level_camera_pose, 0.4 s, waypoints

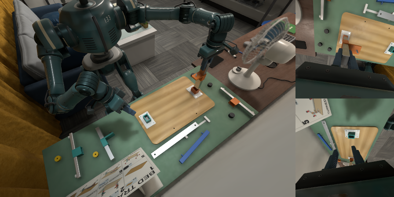R -97 496 273, 50 87 2, -58 32 75, 42. L 265 476 497, 1 100 -1, -85 0 -53, 18. Base. Camera 697, -3 83 55, 100 4 0
R476624318550587502442532575042 L566619374501600499415500447018 B500500500

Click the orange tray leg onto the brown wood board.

L566624374499600500416499446001
